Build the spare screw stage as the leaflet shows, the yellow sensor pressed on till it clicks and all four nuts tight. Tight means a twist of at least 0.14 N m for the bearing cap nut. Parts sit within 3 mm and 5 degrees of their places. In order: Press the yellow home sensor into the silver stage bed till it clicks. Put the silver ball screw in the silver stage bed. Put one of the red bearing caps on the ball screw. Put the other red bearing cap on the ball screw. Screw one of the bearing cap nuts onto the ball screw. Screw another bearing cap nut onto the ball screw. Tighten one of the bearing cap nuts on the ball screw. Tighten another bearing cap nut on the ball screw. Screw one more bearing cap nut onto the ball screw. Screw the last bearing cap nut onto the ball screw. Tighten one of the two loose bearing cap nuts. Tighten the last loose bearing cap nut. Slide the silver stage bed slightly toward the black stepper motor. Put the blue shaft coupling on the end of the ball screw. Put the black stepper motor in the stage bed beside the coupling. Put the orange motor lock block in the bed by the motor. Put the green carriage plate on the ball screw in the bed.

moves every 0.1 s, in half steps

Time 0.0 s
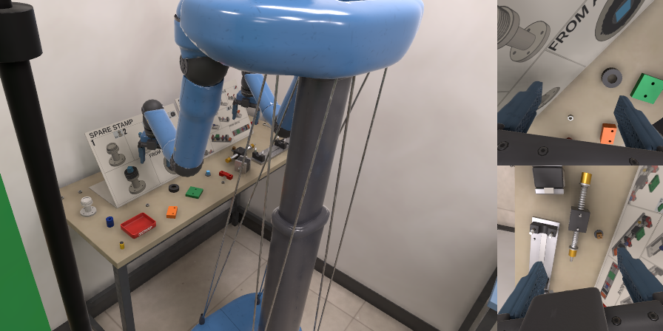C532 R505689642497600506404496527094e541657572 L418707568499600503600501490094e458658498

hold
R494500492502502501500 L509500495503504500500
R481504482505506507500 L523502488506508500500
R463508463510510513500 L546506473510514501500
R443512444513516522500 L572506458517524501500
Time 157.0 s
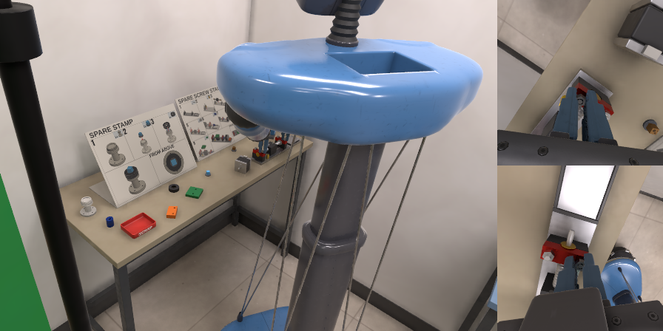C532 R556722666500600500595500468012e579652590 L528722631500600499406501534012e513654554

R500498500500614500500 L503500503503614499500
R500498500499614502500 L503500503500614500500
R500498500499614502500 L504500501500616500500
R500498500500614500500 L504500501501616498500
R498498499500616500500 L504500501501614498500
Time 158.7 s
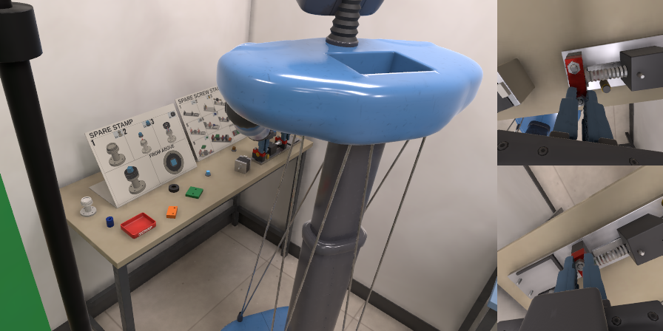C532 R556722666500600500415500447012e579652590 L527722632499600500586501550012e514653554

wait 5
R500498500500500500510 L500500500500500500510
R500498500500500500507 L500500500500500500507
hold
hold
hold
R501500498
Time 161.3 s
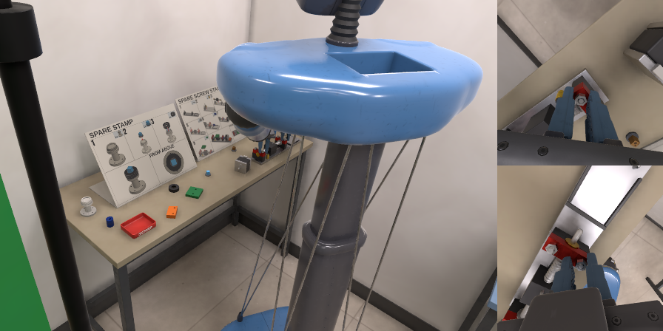C532 R556722666500600500599500517019e580652590 L528722632500600500401500485019e514654553

R501498498500384500500 L500500500501386498500
R501500498501386498500 L500500500500386500500
R500498500501386498500 L501500498500386500500
R500498500500386500500 L500498500500386500500
R500500500500386500500 L500500500500386500500
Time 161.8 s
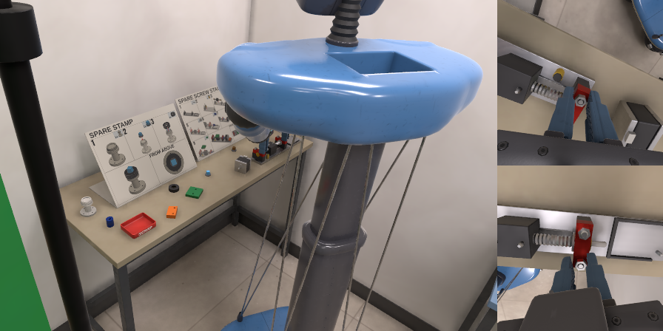C532 R556722666500600500530500595019e580652590 L528722632500600501467501405019e514655553

R500500500500386500500 L500498500500386500500
R500498500500386500500 L501500498500386500500
R500498500500386500500 L500500500500386500500
R501500498500386500500 L500500500500386500500
R500500500500394500500 L498498499500394500500
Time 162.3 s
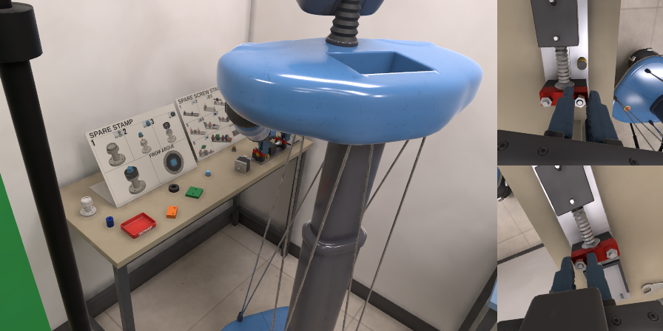C532 R556722666500600500430500571019e580652590 L528722632500600500569501427019e514654553

R500500500500434500500 L500498500500434500500
R500498500500476500500 L500498500500476500500
hold
hold
R500498500502502501481 L501500498502502501481
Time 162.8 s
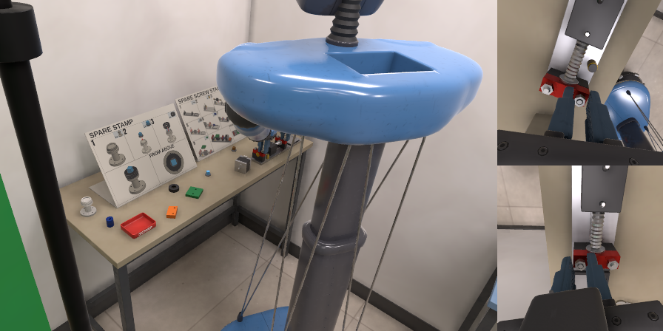C532 R556722666500600499412500547019e579651590 L528722632499600500587500451019e514654553

hold
L500500500500500500500
hold
hold
L501500498
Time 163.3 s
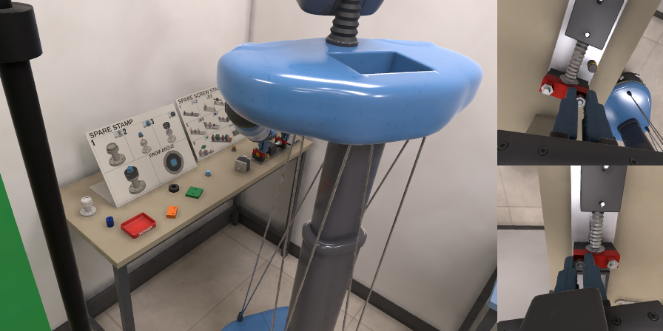C532 R556722666500600500412500548012e580652590 L528722632499600501587501451012e514654553

R500500500500508500500 L501500498500508500500
R500500500500548500500 L501500498500548500500
R500500500500592500500 L501500498500592500500
R500500500500610500500 L501500498500610500500
R500500500500614500500 L500500500500614500500
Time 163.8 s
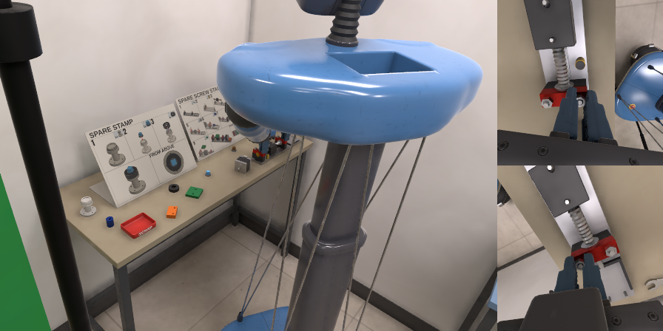C532 R556722666500600500452500588012e580652590 L528722632500600501546501411012e514655553

R500500500500614500500 L500500500500614500500
R500500500500614500500 L500500500500614500500
R498500499500614500500 L500500500500614500500
R498500499500614500500 L499500502500614500500
R498500499499614502500 L499500502500616500500
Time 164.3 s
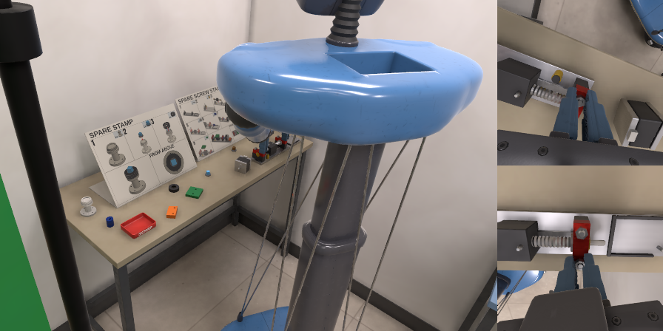C532 R556722666500600500546500589012e579652590 L528722631501600500452501412012e514654553

R500500500499616502500 L499500502502616501500
R500500500500616500500 L501500503502614501500
R500500500500614500500 L501500503500614500500
R498500499499614502500 L501500503500614500500
R498500499499614502500 L503500503501614498500
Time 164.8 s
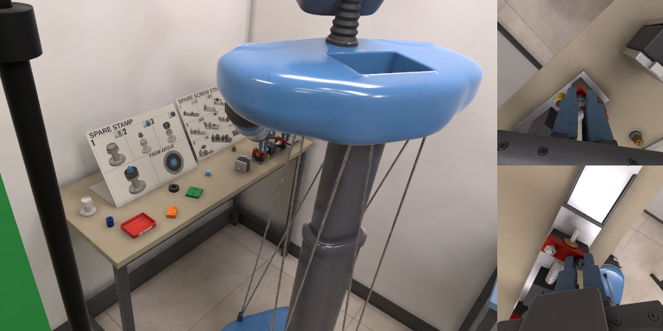C532 R556722666500600500599500489012e580652590 L528722631500600499401501513012e514654554

R500500500499614502500 L503500503501616498500
R500500500499614502500 L503500503503616499500
R500500500500614500500 L503500503503614499500
R500500500500616500500 L503500503500614500500
R500500500500616500500 L506500502500616500500
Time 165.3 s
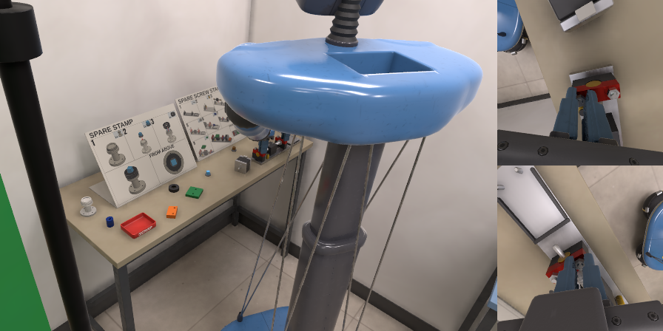C532 R556722666500600500536500407012e580652590 L527722631500600499466501594012e514653554

R500500500500614500500 L506500502501616498500
R500500500500614500500 L506500502501614498500
R500500500502614501500 L504500499501614498500
R500500500502614501500 L504500499501616498500
R500500500500606500500 L504500499500608500500
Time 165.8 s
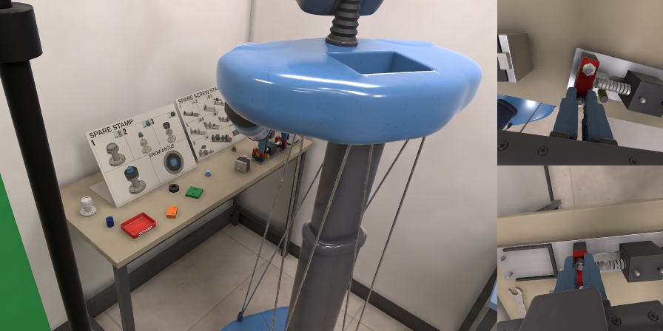C532 R556722666500600500434500425012e580652590 L527722632499600500568501573012e514653554

R500500500500566500500 L504500499500566500500
R500500500500524500500
hold
hold
R500500500500498500510 L503500497500500500510
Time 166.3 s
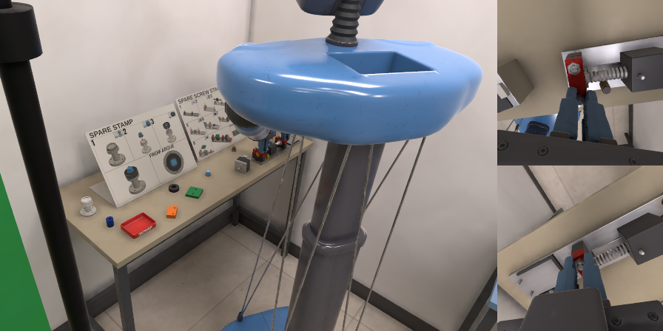C532 R556722666500600500415500448012e579651590 L527722632499600500586501551012e514653554

R500500500500500500507 L503500497500500500507
hold
hold
hold
hold
